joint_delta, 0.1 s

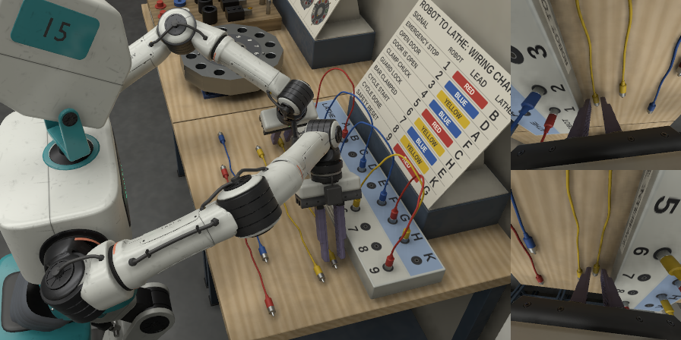R joints 113 3 -124 63 -73 98 -39, 544 -166 24, -3 -50 -87, 100 -5 0, 23. L joints 117 13 -127 74 -77 92 -40, 553 224 24, 5 50 -87, -100 1 -6, 24. Torso joints 220. Base. Camera 184 -823 973, 20 69 -69, 96 -28 0

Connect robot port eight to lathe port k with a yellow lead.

R495501498504497494505500 L493500498502496494504500
